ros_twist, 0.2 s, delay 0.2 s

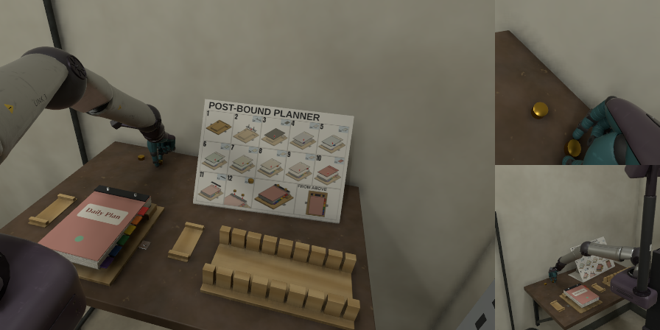R 804 106 15, 0 0 -100, 100 10 0, 13, tips 15 27 124, 16 68 125, 6 44 74, -10 41 66, -21 39 60. Base. Camera -56 -287 592, 84 9 -53, 15 -99 7

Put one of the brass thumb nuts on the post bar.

twist: {linear: {x: 0.000, y: 0.000, z: 0.000}, angular: {x: 0.00, y: 0.00, z: 0.00}}
gripper: {position: 0.006}
thumb: {thumb_x: 0.000, thumb_y: 0.002, thumb_z: 0.000}
index: {index_x: 0.000, index_y: -0.017, index_z: 0.001}
middle: {middle_x: 0.000, middle_y: 0.000, middle_z: 0.000}
ring: {ring_x: 0.000, ring_y: 0.000, ring_z: 0.000}
little: {little_x: 0.000, little_y: 0.000, little_z: 0.000}
cmd_vel: {linear: {x: 0.000, y: 0.000}, angular: {z: 0.00}}
